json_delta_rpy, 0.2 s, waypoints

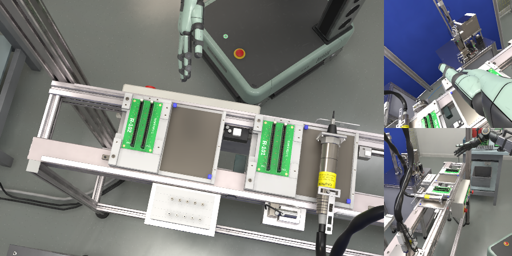R 541 323 1123, -34 79 -51, 93 20 -31, 35, tips 67 96 78, 27 141 100, 4 151 104, -17 142 101. Camera 841 668 1985, -16 -26 -95, -82 57 -1

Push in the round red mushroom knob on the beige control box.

{"arm": {"position": {"x": -0.1, "y": 0.1, "z": -0.1}, "grip": 0.27, "thumb": {"thumb_x": -7.3, "thumb_y": -0.1, "thumb_z": 1.7}, "index": {"index_x": -4.1, "index_y": -14.9, "index_z": 11.4}, "middle": {"middle_x": -0.5, "middle_y": -14.5, "middle_z": 9.9}, "ring": {"ring_x": -0.4, "ring_y": -3.9, "ring_z": 3.3}}}
